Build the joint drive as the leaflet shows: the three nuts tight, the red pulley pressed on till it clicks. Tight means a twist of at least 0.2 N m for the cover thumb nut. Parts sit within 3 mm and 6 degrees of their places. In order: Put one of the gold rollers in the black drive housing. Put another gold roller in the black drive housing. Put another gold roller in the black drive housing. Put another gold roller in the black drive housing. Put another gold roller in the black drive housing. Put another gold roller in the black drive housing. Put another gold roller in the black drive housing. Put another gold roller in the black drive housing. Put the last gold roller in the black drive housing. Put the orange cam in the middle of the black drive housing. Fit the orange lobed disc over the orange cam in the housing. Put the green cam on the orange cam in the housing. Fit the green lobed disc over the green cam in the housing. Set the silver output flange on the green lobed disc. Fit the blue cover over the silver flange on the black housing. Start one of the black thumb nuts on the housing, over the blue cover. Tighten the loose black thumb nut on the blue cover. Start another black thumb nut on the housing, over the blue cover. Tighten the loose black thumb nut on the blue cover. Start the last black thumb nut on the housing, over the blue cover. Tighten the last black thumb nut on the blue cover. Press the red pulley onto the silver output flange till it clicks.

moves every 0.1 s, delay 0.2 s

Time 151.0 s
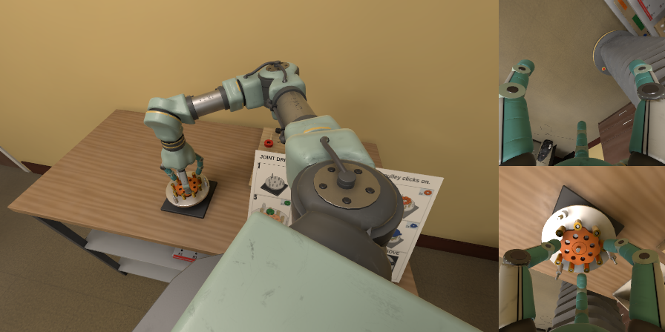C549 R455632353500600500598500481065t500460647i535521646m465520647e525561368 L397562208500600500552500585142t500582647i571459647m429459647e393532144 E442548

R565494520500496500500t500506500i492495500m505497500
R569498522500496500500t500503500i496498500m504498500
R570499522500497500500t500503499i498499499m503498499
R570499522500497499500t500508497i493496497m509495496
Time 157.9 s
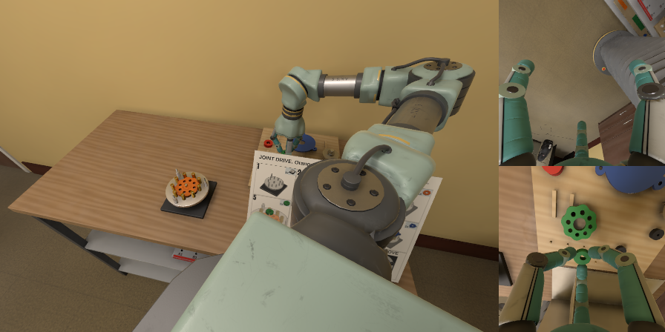C549 R527628378500600501582500442023t500482646i517510646m482510646e588553346 L396562208500600500552500585142t500582647i571459647m429459647e392532144 E442548

R432499476499522501500
R431499477499522501500
R431499477500522500500
R431498477500522500500
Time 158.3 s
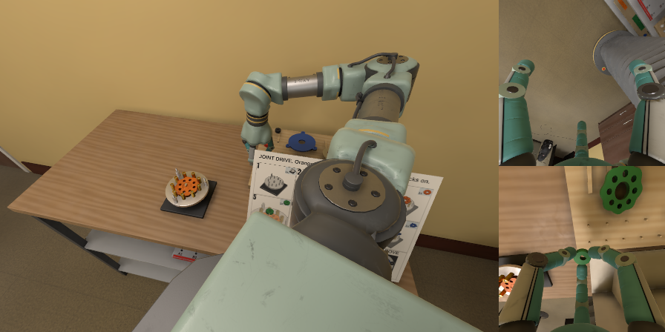C549 R501628370500600500562500422023t500482646i517510646m482510646e569555358 L397562208500600500552500585142t500582647i571459647m429459647e392532144 E442548

R432498477500522501500e430503522
R432498477500522501500e428501517
R435499477500522501500e431502512
R438501479500522500500e434506507
